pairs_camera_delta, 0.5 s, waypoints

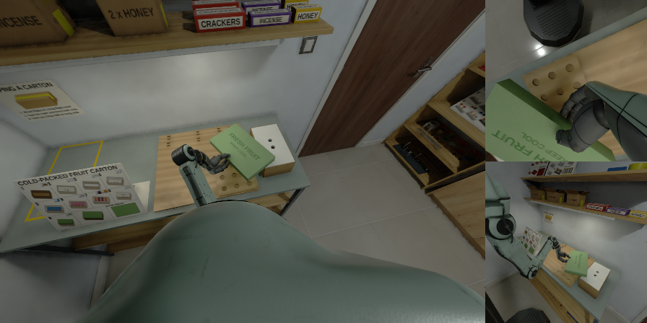R -83 -10 841, 70 -36 61, -25 68 69, 30, tips 19 31 148, 30 80 150, 8 80 150, -13 52 67. Base. Head -12 57. Camera 869, 0 -54 -84

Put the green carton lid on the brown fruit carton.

position x=+155 y=-99 z=+80 rotation rx=+0.4 ry=+14.6 rz=+23.1 grip=-14 thumb thumb_x=+4 thumb_y=+25 thumb_z=-7 index index_x=-2 index_y=-14 index_z=-4 middle middle_x=+0 middle_y=-10 middle_z=-3 ring ring_x=+0 ring_y=+0 ring_z=+0 | base forward=+0 left=+0 turn_left=+0.0 | head pan=-0.1 tilt=+0.0
